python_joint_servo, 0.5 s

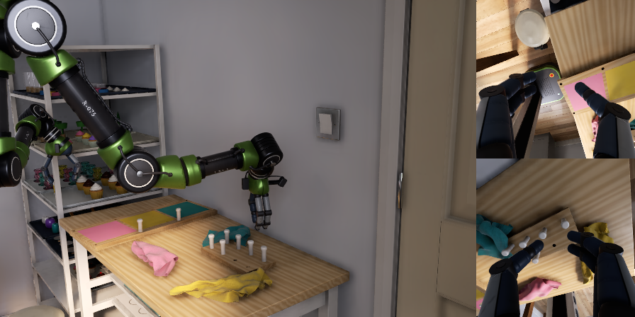R joints 16 24 74 41 -93 99, 618 -297 913, 1 1 -100, -35 -94 -1, 37, tips 0 -28 146, 12 26 146, -12 26 146. L joints 58 -20 134 -139 103 -67, 274 392 970, 1 0 -100, 92 -39 1, 60, tips 0 39 145, 12 -38 146, -12 -37 146. Torso joints 710. Base. Camera -204 -1303 1383, 59 78 -21, 80 -60 -3
right.servo_j([0.275, 0.415, 1.300, 0.708, -1.625, 1.725])
right.gripper.move(0.037)
right.move_thumb(0.000, -0.028, 0.146)
right.move_index(0.012, 0.026, 0.146)
right.move_middle(-0.012, 0.026, 0.146)
left.servo_j([1.010, -0.347, 2.343, -2.424, 1.791, -1.177])
left.gripper.move(0.060)
left.move_thumb(0.000, 0.039, 0.145)
left.move_index(0.012, -0.038, 0.146)
left.move_middle(-0.012, -0.037, 0.146)
torso.move(0.710)
base.move(0.000, 0.000, 0.000)

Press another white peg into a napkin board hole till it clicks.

right.servo_j([0.307, 0.433, 1.181, 0.704, -1.570, 1.627])
right.move_index(0.012, 0.026, 0.147)
left.servo_j([1.137, -0.392, 2.351, -2.420, 1.816, -1.262])
left.move_index(0.012, -0.038, 0.147)
